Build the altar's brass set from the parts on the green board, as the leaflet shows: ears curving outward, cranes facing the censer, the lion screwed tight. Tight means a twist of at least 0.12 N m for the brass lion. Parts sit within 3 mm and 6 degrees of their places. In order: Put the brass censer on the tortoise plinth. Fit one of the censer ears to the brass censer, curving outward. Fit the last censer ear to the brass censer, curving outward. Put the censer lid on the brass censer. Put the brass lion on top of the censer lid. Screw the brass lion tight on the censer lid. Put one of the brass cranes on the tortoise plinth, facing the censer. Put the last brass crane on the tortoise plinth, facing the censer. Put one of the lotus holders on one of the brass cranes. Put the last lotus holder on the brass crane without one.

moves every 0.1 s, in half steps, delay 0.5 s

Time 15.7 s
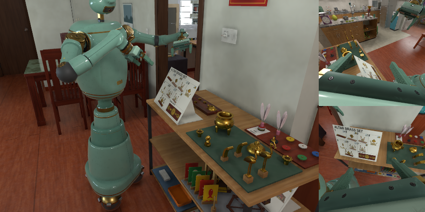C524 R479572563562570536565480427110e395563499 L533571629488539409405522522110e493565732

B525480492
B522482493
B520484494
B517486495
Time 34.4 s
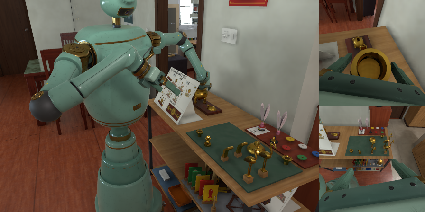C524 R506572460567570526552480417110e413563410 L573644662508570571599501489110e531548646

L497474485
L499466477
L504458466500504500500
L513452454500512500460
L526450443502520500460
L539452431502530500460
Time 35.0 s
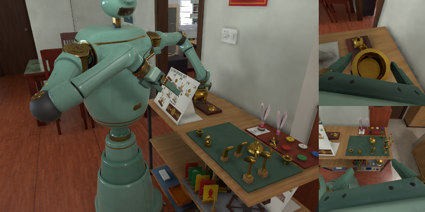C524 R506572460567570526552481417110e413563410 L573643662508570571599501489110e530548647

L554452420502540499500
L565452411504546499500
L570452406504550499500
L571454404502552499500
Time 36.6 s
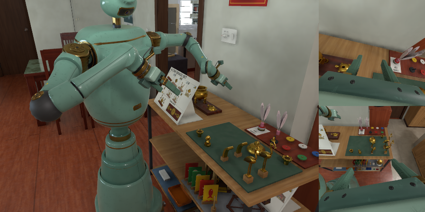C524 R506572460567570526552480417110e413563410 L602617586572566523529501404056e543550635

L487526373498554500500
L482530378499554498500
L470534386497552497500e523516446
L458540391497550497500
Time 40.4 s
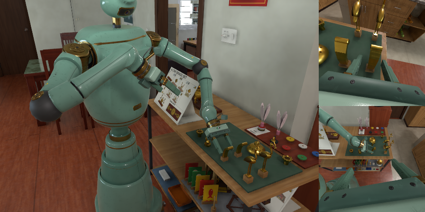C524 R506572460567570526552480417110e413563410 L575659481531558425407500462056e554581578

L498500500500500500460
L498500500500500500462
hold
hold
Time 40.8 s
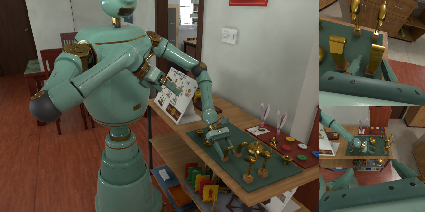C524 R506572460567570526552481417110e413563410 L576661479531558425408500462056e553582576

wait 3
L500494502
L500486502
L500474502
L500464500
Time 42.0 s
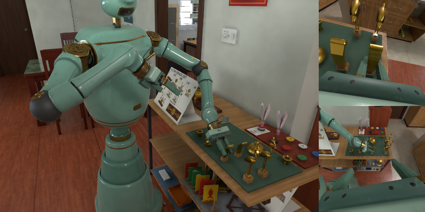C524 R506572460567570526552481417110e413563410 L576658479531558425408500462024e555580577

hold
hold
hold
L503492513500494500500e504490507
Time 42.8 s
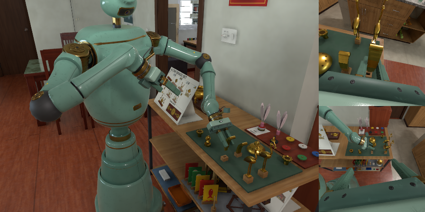C524 R506572460567570526552481417110e413563410 L576647479531558425408500462024e559570578

L539450602500454500500e497476573
L540450608500452500500e492476574
L539450610500452498500e489478569
L539450612500452498500e486478567
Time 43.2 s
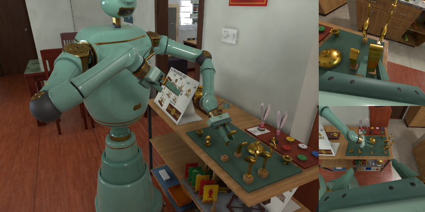C524 R506572460567570526552481417110e413563410 L580642490542559431415500448024e560566586

L539448612500450498500e485476562
L538448614500450498500
L536450614500450500500
L536448614500450500500
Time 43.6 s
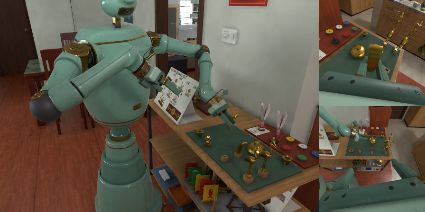C524 R506572460567570526552481417110e413563410 L588633509561559447434500425024e559562598

L534448615500450498500
L530452614500450498500
L526454615500450498500
L513462616500450500500
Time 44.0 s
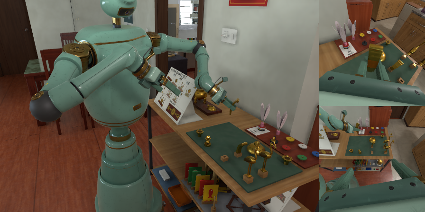C524 R506572460567570526552481417110e413563410 L596622534576559472465500406024e556557612

L500474619500450500500
L483486621500450498500
L468496622500450498500
L458504622502450500500
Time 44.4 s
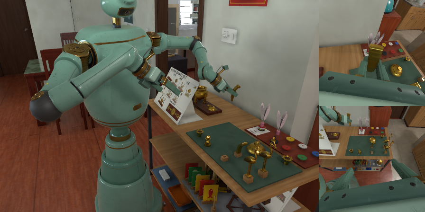C524 R506572460567570526552481417110e413563410 L604611561581558504505500400024e550552626

L456506623502448500500
L452508622500448500500
L450508622500448500500
L451508620502450500500
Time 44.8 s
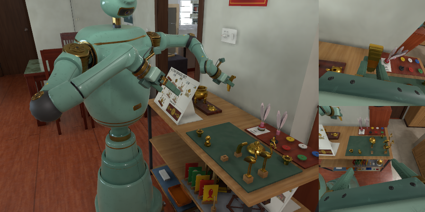C524 R506572460567570526552481417110e413563410 L603607584576558529536499407024e545550633

Re500498500 L451506620502450500500e460492531
L449508619500450500500
L447508617500448498500
L447508619500448498500
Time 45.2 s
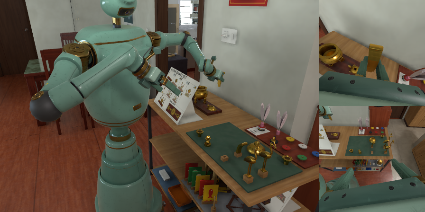C524 R506572460567570526552481417110e413563410 L594609610560559555568499427024e537548641

L448508615500450500500
L447510611500450500500e467494517
L448514605500450500500e474498512
L450530589500450500500e495506503
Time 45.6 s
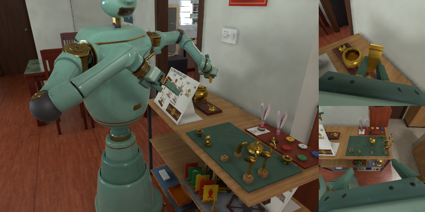C524 R506572460567570526552481417110e413563410 L583611636536559573590499456024e528545648

L452546571502450500500
L460556546502456500500
L467558525500462500500
L477546511500474500500
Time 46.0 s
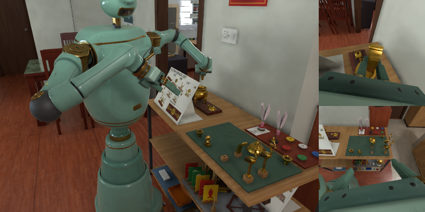C524 R506572460567570526552481417110e413563410 L571614663502559581600499498024e519543653

L487530503500484500500
L492516500500492500500
L496508501500496500500
hold
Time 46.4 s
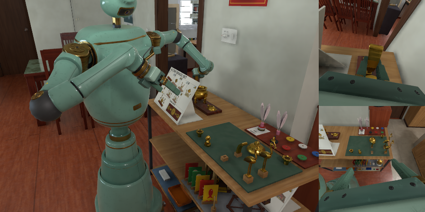C524 R506572460567570526552480417110e413563410 L562626675474558578595500531024e525545650

hold
hold
hold
hold
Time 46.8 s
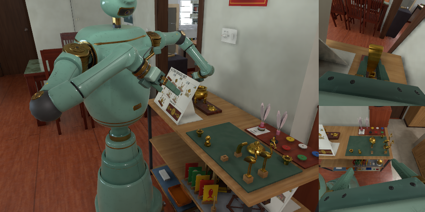C524 R506572460567570526552480417110e413563410 L560631676468557576592500539024e529547648

L500500500
L504502501
L506504501
L508504502500500502500
L510504502
L510504502500502502500
L508504502500502502500
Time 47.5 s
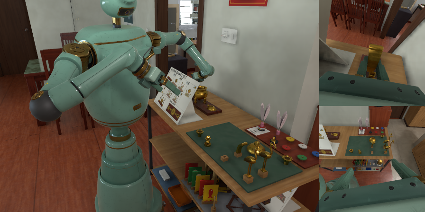C524 R506572460567570526552480417110e413563410 L561631676468558575592500539024e530547647

L508504502500502502500
L506506501
L503506503500500502500
L502508500
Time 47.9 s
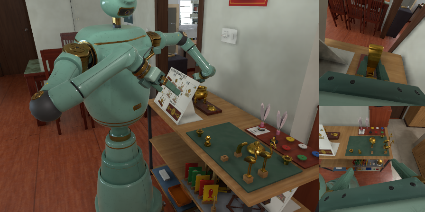C524 R506572460567570526552481417110e413563410 L563633676467557575592501539024e532548645

L502510500
L500510500
L500508500
L500508500
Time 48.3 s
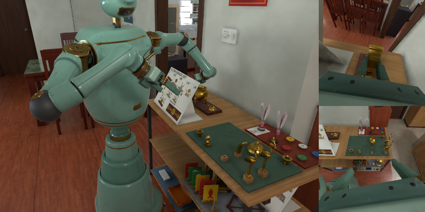C524 R506572460567570526552480417110e413563410 L564634677467557575592503538024e533549644

L500510500
L500510500
L500510500
L500510500
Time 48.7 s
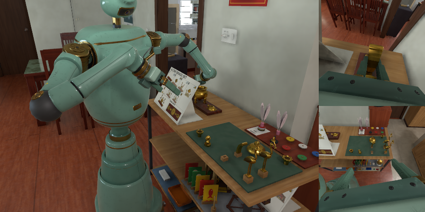C524 R506572460567570526552481417110e413563410 L564636677467557575592503538024e535550643

L500510500
L500510500
L500508500
L500506500
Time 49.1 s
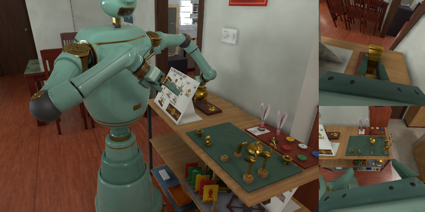C524 R506572460567570526552480417110e413563410 L564639677467557575592503538024e537551641

hold
L500500500
hold
hold
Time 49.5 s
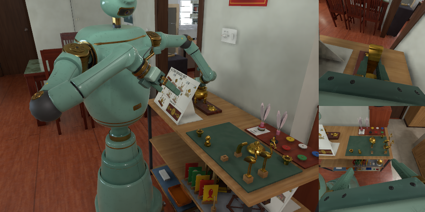C524 R506572460567570526552481417110e413563410 L564641677467557575592503538024e538552640

hold
hold
hold
L500500500500500500524
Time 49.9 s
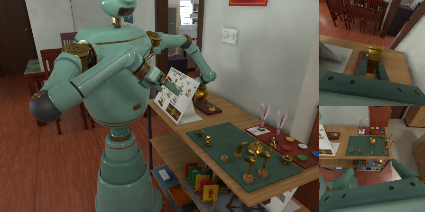C524 R506572460567570526552481417110e413563410 L564641677467557575592503538023e538552640

hold
L500500500
hold
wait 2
L501494494
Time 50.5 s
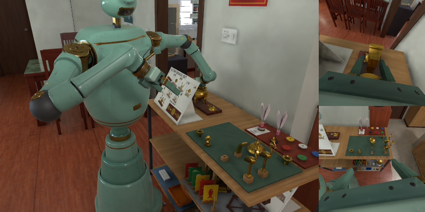C524 R506572460567570526552480417110e413563410 L564641677467557575592503538048e538552640

L505486489
L506476483
L510470476500502500500
L519464465500506500500
L530460454500512500508
L543460442500522500500
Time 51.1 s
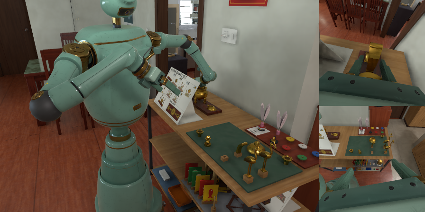C524 R506572460567570526552480417110e413563410 L565640676467557575592503538047e538552640

L554462431499534498500
L566466421499544498500
L574468415498550500500
L579470410496554501500
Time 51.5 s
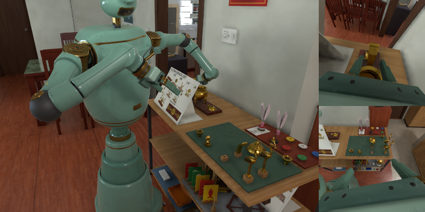C524 R506572460567570526552480417110e413563410 L569632668471558576594503533056e536549642

L580470408496556499500
L576470405498556500500
L573472402498556501500
L564476398496556501500
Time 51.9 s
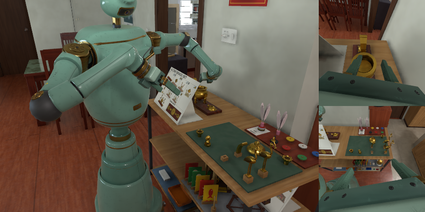C524 R506572460567570526552480417110e413563410 L583625651496559581600502503055e537549641

L553480391496556501500
L542484387496556501500e519496482
L533488380496556501500
L524492374495556503500
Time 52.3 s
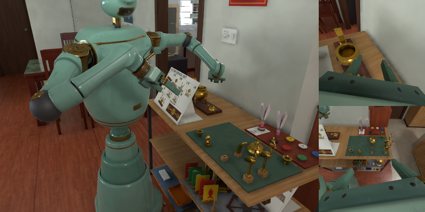C524 R506572460567570526552480417110e413563410 L599618630529561574593502462055e541549637

L520496375495556503500
L518496373497556503500
L516494372497556505500
L514494372497556505500
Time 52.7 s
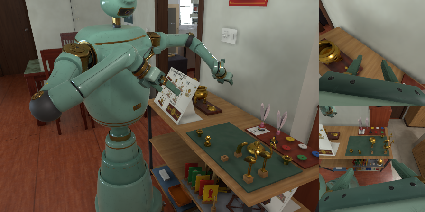C524 R506572460567570526552480417110e413563410 L608614605555564554569501428055e545549633

L514496372497556505500
L512498373497556505500e524494461
L510500375499556506500
L500510379499556504500
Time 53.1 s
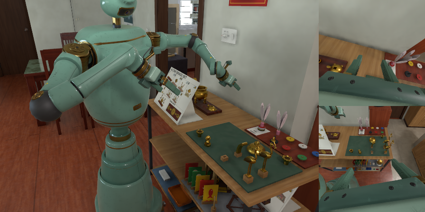C524 R506572460567570526552480417110e413563410 L612613578570567526534501406055e550550627

L488524386497558503500
L476542395497558503500
L466556403500556502500
L457568407500556502500
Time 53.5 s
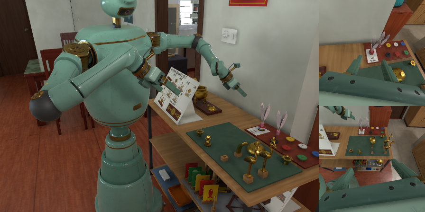C524 R506572460567570526552480417110e413563410 L614612553572569499498501400055e553549620

L450576410500558502500
L447580413500558502500
L448580417498556501500e510528441
L452570427498548501500
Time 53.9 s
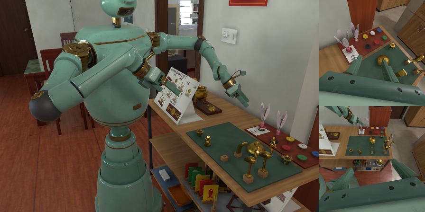C524 R506572460567570526552480417110e413563410 L609621527562571467453500412055e558552609

L459558441500540502500
L471540460500530502500
L483524477500518500500
L490514489500510500500
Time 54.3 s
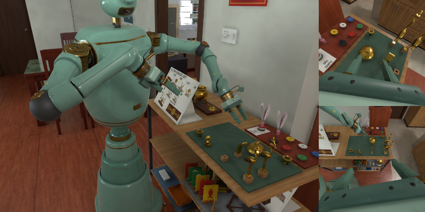C524 R506572460567570526552480417110e413563410 L600635509545571446424500435055e560558601

L493508494
L497502497
hold
hold
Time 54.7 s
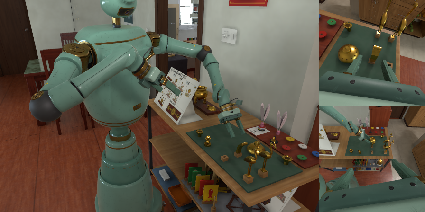C524 R506572460567570526552481417110e413563410 L592646498529571436409499458055e561561589

L500500500
hold
L500500500500502500500
hold
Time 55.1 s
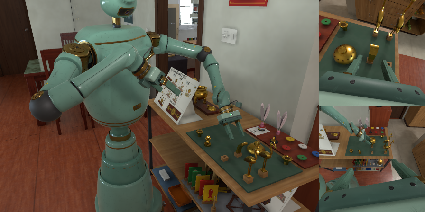C524 R506572460567570526552481417110e413563410 L591647497527571435408499461055e561562587

hold
L501508496
L505518489
L507528481
L510534478
L509534480500502498500
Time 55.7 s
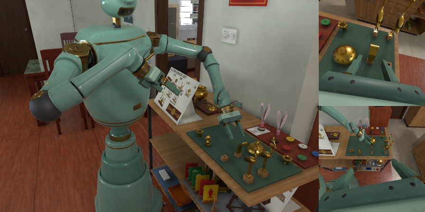C524 R506572460567570526552481417110e413563410 L591648496527571435408499461055e561562586

L509532481
L508528483
L506524485
L504518491
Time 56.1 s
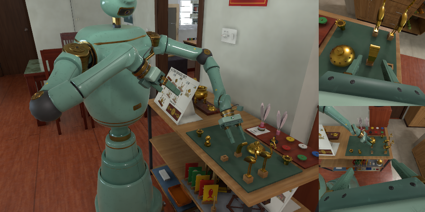C524 R506572460567570526552481417110e413563410 L592652493526571435408499461055e560565582

L501510494
L500504498
hold
L500500500
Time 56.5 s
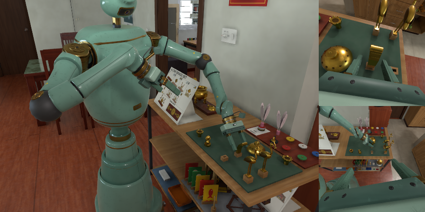C524 R506572460567570526552480417110e413563410 L594659489526571435407499462055e558570575

L500500500500500500460
L500498500500500500460
L500498500500500500460
L500498500500500500490
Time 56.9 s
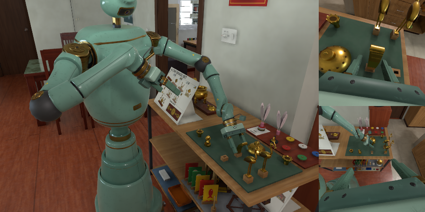C524 R506572460567570526552481417110e413563410 L595662488526571435407500462055e557572571

L500498500500500500490
L500498500500500500490
hold
hold
hold
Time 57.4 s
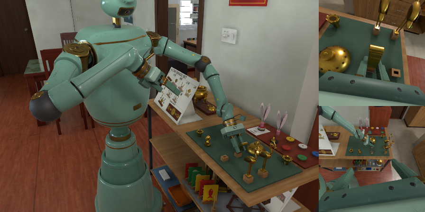C524 R506572460567570526552481417110e413563410 L595662488526571435407499462024e557572571

hold
L500494502
L500486502
L500474502
L500464502
L500456500
L498452500
L498458500
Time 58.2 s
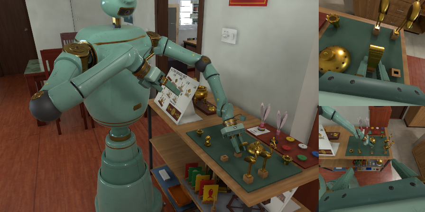C524 R506572460567570526552481417110e413563410 L595661488526571435407499462024e557572571

L498470500
L498484500
L500494500
hold
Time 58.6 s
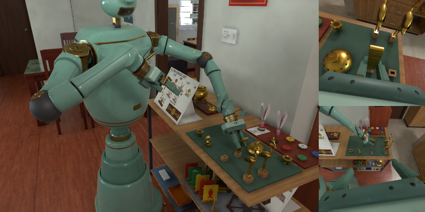C524 R506572460567570526552481417110e413563410 L595654488526571435407499462024e559566573

hold
L501496515500498500500
L504496534500496500500
L511494558500496500500
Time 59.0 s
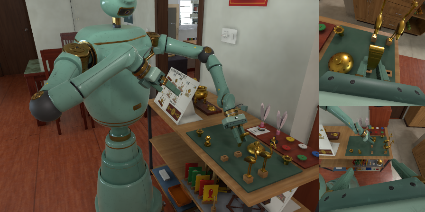C524 R506572460567570526552481417110e413563410 L595648488526571435407499462024e561560575

L513494575500494500500
L516492596500492500500
L518492611500490500500
L516490619498492500500
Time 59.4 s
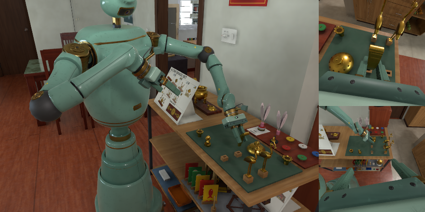C524 R506572459567570526552481417110e413563410 L595648490527571435408500461023e561560578

L510492620498494500500
L500494617
L495494616498500500500
L486494616497504497500
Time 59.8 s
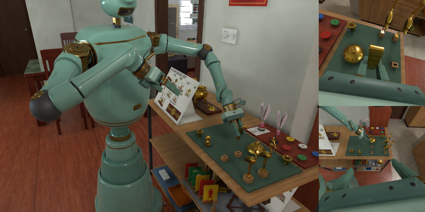C524 R506572460567570526552481417110e413563410 L599646508530572437410500456023e561558596

L482496617495506497500
L480496617494506499500
L478496616494506499500
L479494614494506499500
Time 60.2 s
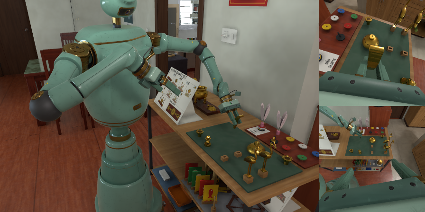C524 R506572460567570526552481417110e413563410 L601645533533571438412500453023e555556616

L480494617497506497500
L480494617497506497500
L478494616496506499500
L479490614
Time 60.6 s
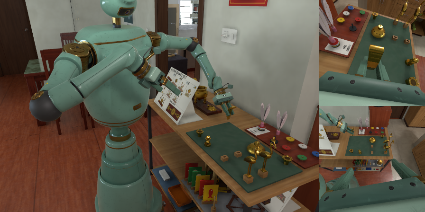C524 R506572460567570526552481417110e413563410 L598644556532568434410500456023e546554630

Re502500500 L479486614e465486526
L481478615502502500500
L481474613503500503500
L481472615507498504500
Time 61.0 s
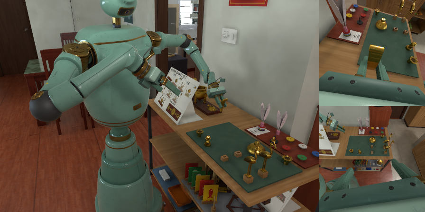C524 R506572460567570526552481417110e413563410 L593643584530565430408500460023e535550643

L481472611507498504500
L482474599507500504500
L486478583506500501500
L493484556504498501500
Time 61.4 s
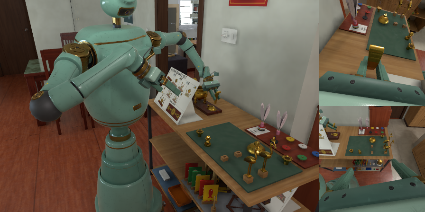C524 R506572460567570526552480417110e413563410 L590639610529565430408500462023e527546649

L494490534
L497494520502500500500
L498496510
L499498504
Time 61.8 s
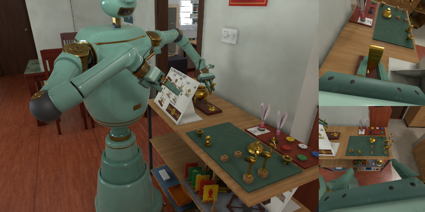C524 R506572460567570526552480417110e413563410 L586633633528570434408500461024e523543651

hold
L500498500
hold
hold
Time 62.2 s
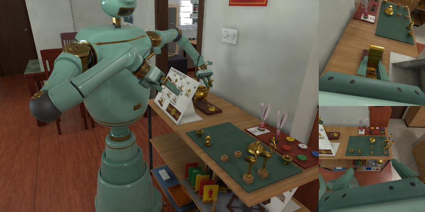C524 R506572460567570526552481417110e413563410 L585632640528571435408500460024e523543651

L498500500
L494500499
L492502498498500500500
L490504498499500498500
L491504496499500498500
L490504498499500498500
